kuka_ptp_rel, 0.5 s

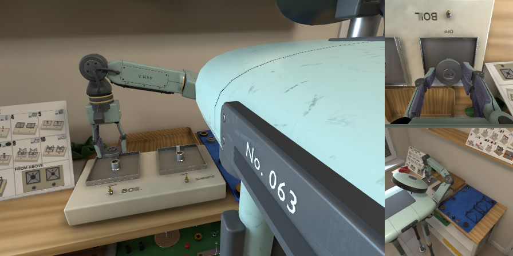R joints -4 112 -75 88 -67 104 -84, 536 404 141, 0 0 -100, -4 100 0, 56. Torso joints 581. Base. Camera -74 233 443, 91 -13 -39, -15 -99 -4

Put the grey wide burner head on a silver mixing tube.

PTP_REL {A1 0.33, A2 -0.59, A3 -0.37, A4 0.89, A5 -0.39, A6 -0.56, A7 0.16}
GRIP(51.5)
